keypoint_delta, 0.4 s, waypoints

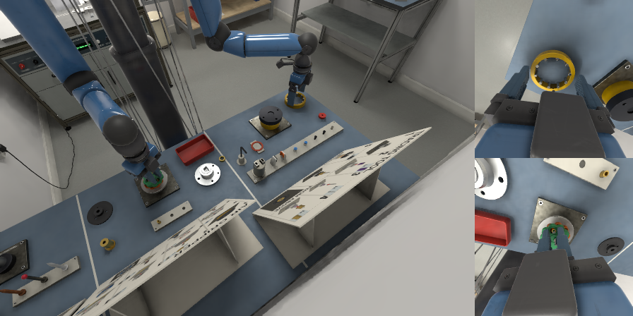R -302 605 356, 0 100 0, -46 0 -89, 16. L 221 642 766, 0 100 0, -56 0 -83, 94. Base. Camera 680, -4 82 57, 100 5 0

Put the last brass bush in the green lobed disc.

R501482499 B500500500
